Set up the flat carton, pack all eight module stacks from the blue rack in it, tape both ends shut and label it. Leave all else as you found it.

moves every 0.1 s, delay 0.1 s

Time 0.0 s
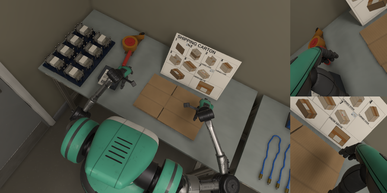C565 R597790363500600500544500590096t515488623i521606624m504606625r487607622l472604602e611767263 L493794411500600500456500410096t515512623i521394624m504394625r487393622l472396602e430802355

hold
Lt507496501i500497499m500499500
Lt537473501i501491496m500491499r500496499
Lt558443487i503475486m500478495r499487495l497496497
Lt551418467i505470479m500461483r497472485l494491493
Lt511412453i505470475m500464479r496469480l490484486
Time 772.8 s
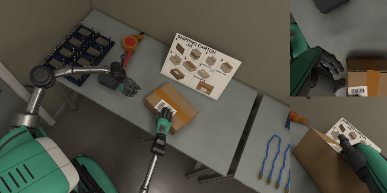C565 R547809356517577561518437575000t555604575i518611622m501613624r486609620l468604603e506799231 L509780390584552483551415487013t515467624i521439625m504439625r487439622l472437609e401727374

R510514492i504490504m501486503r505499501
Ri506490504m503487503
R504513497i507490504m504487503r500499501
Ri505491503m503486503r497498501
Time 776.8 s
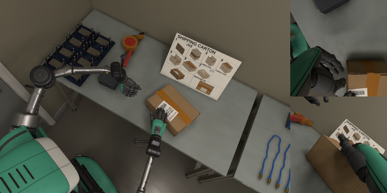C565 R538809354514579560517438577000t555604575i521615620m503619622r487615619l468604602e503802228 L509780390584552483551415487013t515467624i521439625m504439625r487439622l472437609e401727374

Rr499488504
Rr499487504
Rr499487504
R500515499
R500510501497500501500
R501503503500500501500r500487504
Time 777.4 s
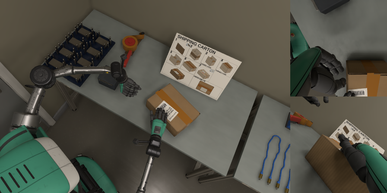C565 R538809354514578560517438577000t555604575i521614620m504617622r487613620l468605602e503802228 L509780390584552483551415487013t515467624i521439625m504439625r487439622l472437609e401727374

R501498503501500501500r500487504
R501494501501500500500m501491502r501488503
R507493495i501499501r501493501
R513493489i501501500m500496501r501501499
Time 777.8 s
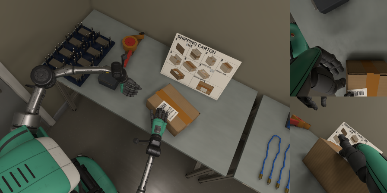C565 R539807355515576563517435574000t555604575i521605625m506606625r487602623l468605602e503802229 L509780390584552483551415488013t515467624i521439625m504439625r487439622l472437609e401727374

R517498485r501511497
R516504486r500510497
R510511490498500501500r499505499
R503514495497500501500
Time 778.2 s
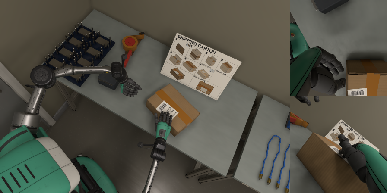C565 R545807350515577563517436575000t555604575i522607624m506605626r488610620l468602604e506800224 L509780390584552483551415487013t515467624i521439625m504439625r487439622l472437609e401727374

R499520495493500502500
R498525494491500502500m500494501
R499524495491500502500i500495502m500489502
R500521498m500488503r501494502
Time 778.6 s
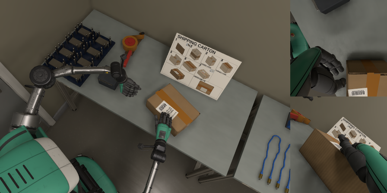C565 R545809347515579560517439577000t555604575i522615620m507617622r487614619l468603603e507799223 L509780390584552483550415487013t515467624i521439625m504439625r487439622l472437609e401727374

R501512502498499502500r501490503
R501504505502499501500r501487504
R501498505502500501500r501487504
R502494505500500501500r501487503
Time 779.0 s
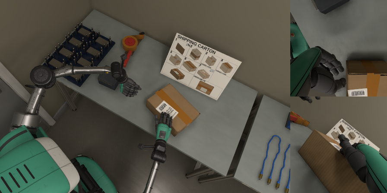C565 R545809349515576563516435574000t555604575i522611622m507612623r487609621l468605602e507799222 L509780390584552483551415488013t515467624i521439625m504439625r487439622l472437609e401727374

R507492510m500494502r501492502
R513493517499500500500m500498501r500498501
R517498520i501500500m500498501r499508498
R516504519i500501500r499510498
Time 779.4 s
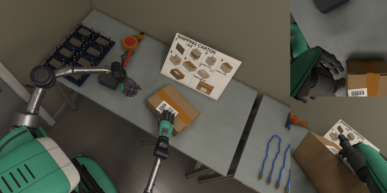C565 R549806354514576563516436575000t555604575i522605625m507605626r488601623l467604602e509797227 L509780390584552483551415487013t515467624i521439625m504439625r487439622l472437609e401727374

R510510511498500500500r499507498
R503514502497500501500l500499500
R499521496493500502500
R499526495490501502500i500498501m499495501l500498501
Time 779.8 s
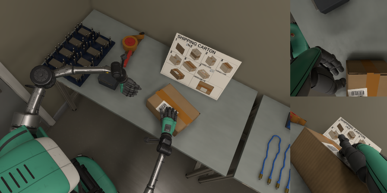C565 R552808357514577562516436575000t555604575i522607624m508608625r487610621l467604602e511794232 L509780390584552483551415487013t515467624i521439625m504439625r487439622l472437609e401727374

R500525497491500502500m499490502l500497502
Rm499489503r501496501
Rr501492502l499500500
Rr501490503l500503498
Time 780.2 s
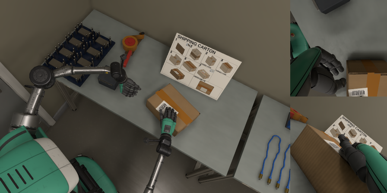C565 R552809356514579560517438577000t555604575i522614620m507616622r487614619l468601604e511794232 L509780389584552483550415487013t515467624i521439625m504439625r487439622l472437609e401727374

Rr501487504
Rr501487504l500501499
R500520500r501487504l500499501
R501512502496500502500l500498501
R502503504500500501500r501487504l500499501
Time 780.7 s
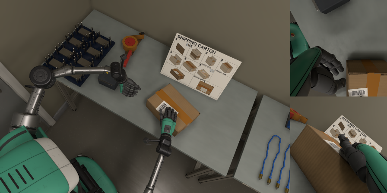C565 R552809356514578560516438577000t555604575i522614621m507615622r487612620l468604602e511795232 L509780389584552483551415487013t515467624i521439625m504439625r487439622l472437609e401727374

R502498505501500501500r501487503l500502499
R502494502500500501500m499493502l500502499
R506493495m499497501r500497501
R511493488m500497501r499506499
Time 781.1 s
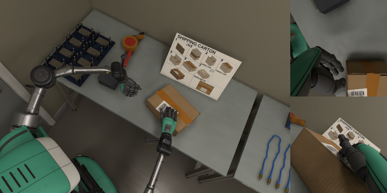C565 R553807358514576563516435574000t555604575i522606624m507606625r488602623l468604602e511795232 L509780390584552483551415488013t515467624i521439625m504439625r487439622l472437609e401727374

R513498484m500498500r499512497
R512505485r499508497
R508511490499500501500r500503499l500499500
R503515495497500501500
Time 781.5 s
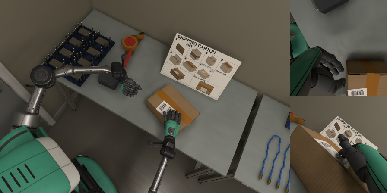C565 R557806352514577562517436575000t555604575i522605624m507603626r487610621l468604602e513793228 L509780390584552483551415487013t515467624i521439625m504439625r487439622l472437609e401727374

R500520495493500501500l500498501
R499525494490500502500r500499500l500497502
R500524495i500494502m499491503
R500521498i500492503m499489503r500496501l500499500
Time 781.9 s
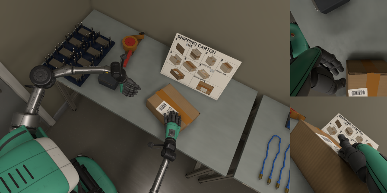C565 R558809350514579560517439577000t555604575i522613621m508614622r487612620l468602603e513793227 L509780390584552483550415487013t515467624i521439625m504439625r487439622l472437609e401727374

R501512502498500501500r501491503l499503499
R501503504501500501500r501488504
R501498504502500501500r501487504l500501500
R500495501501500500500m500493502r501489503l500501500
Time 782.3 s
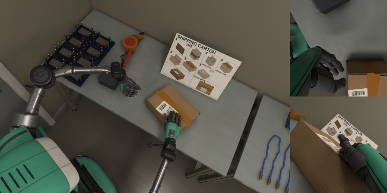C565 R558809350515578561517437576000t555604575i522612622m507613623r487611620l468603603e513793227 L509780390584552483551415487013t515467624i521439625m504439625r487439622l472437609e401727374

R494493493i500499501r500495501
R488493485i500501500m500497501r500503499l500501499
R485498482r499511496
R485506484r499509497
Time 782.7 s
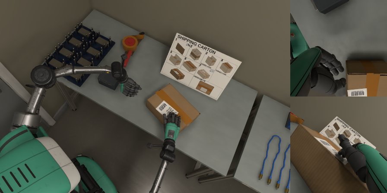C565 R556806348515576563517435575000t555604575i522605625m507604625r488601623l467602604e512794223 L509780390584552483551415488013t515467624i521439625m504439625r487439622l472437609e401727374

R490512490498500501500r500505499
R496515495496500501500
R498520495493499502500
R498525494491499503500i500497501m500493501r500499500
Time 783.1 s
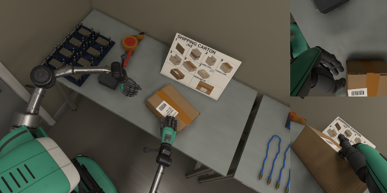C565 R552808343515577562517436575000t555604575i522608623m507609625r487611621l468602604e510796218 L509780390584552483551415487013t515467624i521439625m504439625r487439622l472437609e401727374

R498524495491500503500m500489502
Rm500488503r500494501
R499522499r500490503
R499521499494499502500r500487504
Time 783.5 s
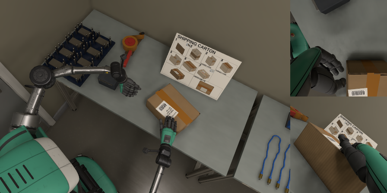C565 R551809342515579559518439577000t555604575i522615620m506617622r487615619l468603603e510796218 L509780390584552483551415487013t515467624i521439625m504439625r487439622l472437609e401727374

hold
Rr500487504
R500520499t500500501i503508496m500516496r497516492l496511492 L502499501t500503500i500497500m500497500r500497500l500497500
R500516501495499502500i507534467m498542473r494536472l493518484 L501495501t500508500i500492500m500492500r500491500l500492500
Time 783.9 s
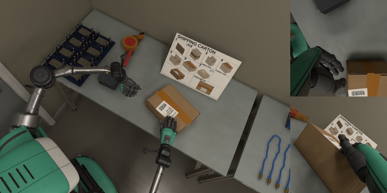C565 R551809342515579560517438577000t555604575i522615620m506617622r487614619l468604603e510796217 L509780390584552483551415487013t515467624i521439625m504439625r487439622l472437609e401727374

R500510504498499501500m497542469r494536469l494515486 L499490500t500513500i500487500m500487500r501491500l500487500
R501492508502500500500i506523472m498524477r497520480 L494485498t500517500i500483500m500487500r501488500l500485500
R500480505504500499500t500500499i501505493m500501499r500501499l498504495 L489481496t500518500i500482500m500485500r500485500l500482500
R499477502i499499501m501496506r501495507 L486480495t500519500i500482500m500483500r500480500l500483498
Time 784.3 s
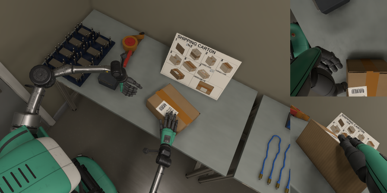C565 R552813342514579559517439577033t555603576i528645595m504659595r481649592l462618591e510796218 L509778390584552483551415487032t515477625i521429625m504429625r488431622l472427610e399726374

R500477499502500500500m501496506r501495506 L486481495t500518500i500483500m500481500r500483501l500484496
R500476495501503500500i499500500l499503496 L486484495t500518499i499486500m500480500r500479500l500487494
R501474489501506500500m500499501 L485485495t500518497i500483498m500480499r500480498l500487494
R501473484500507500500i500502498 L482486494t500517494i500483494m500482496r500484496l500487493
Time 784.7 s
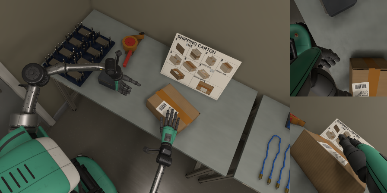C565 R552802343515577562518436575031t555604575i527644597m505656599r482645597l461619590e511796218 L502769387584552483551415487083t515502625i521404626m504405626r488406623l472404607e393723374

R501472480500506500500 L481486494t501515493i500483491m500486493r500482491l500486491
R501472478500505500500i500501498m500498502 L481487493t500517491i500484489m500484490r500482489l499485489
R501472477500505500500 L481487493t500518487i500481485m500486489r500482488l498485487
R502473477500505500500i500499501 L481488492t497513490i500488490r500490492e482495498
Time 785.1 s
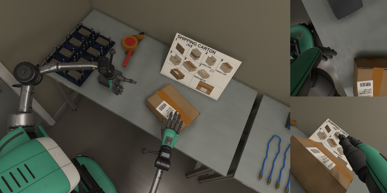C565 R552792336520576561524435573032t555604575i527645595m504655600r482645597l461619589e509797213 L496764385584552483551415487096t515520619i521386620m504387620r488386616l472391599e385722374

R502475478500504500500 L482488493t500506494i500493494m500491493r500493494
R501479481499503500500 L485490494t501502497l499496495
R501485486i500499501 L489494495l499496495
R501492493500501500500 L495497498
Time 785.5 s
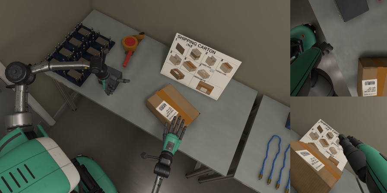C565 R553781327524576560529435571030t555604575i527644596m505653602r482645597l461620589e509795208 L488759383584552484551415487096t514535608i521371608m504372610r488371606l470379588e378720374

hold
hold
hold
hold
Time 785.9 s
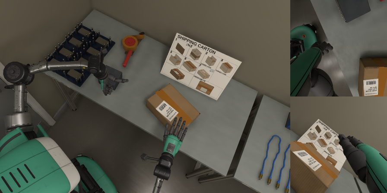C565 R553778324525576560530435570030t555604575i527643597m505653602r482645597l461620589e510794207 L486758382584552483551415488096t516536606i521370607m504370608r488370605l470376584e377721374

hold
L499500499
L498499499
Rl500503497
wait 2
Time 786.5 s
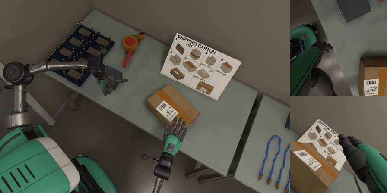C565 R553778324525576560529435570030t555604575i527643597m505653602r482645597l461620589e510794207 L486757382584552483551415488096t516536606i521370607m504370608r488370605l470376584e376721374

Rl499502497
Rl499502497
hold
Rl500502498
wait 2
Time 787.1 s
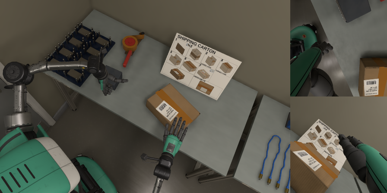C565 R553778324525576560529435570030t555604575i527643597m505653602r482645597l460623586e510794207 L486757382584552483551415488096t516536606i521370607m504370608r488370605l470376584e376721374

Rl500501498
hold
Rl500499500
Rl500499501
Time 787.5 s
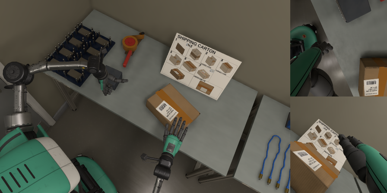C565 R553778324525576560529435570030t555604575i527643597m505653602r482645597l460624584e510794207 L486757382584552483551415488096t516536606i521370607m504370608r488370605l470376584e376721374

hold
hold
hold
hold
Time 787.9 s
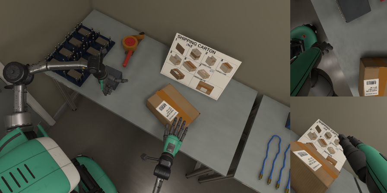C565 R553778324525576560529435570030t555604575i527643597m505653602r482645597l460623584e510794207 L486757382584552483551415488096t516536606i521370607m504370608r488370605l470376584e376721374

done
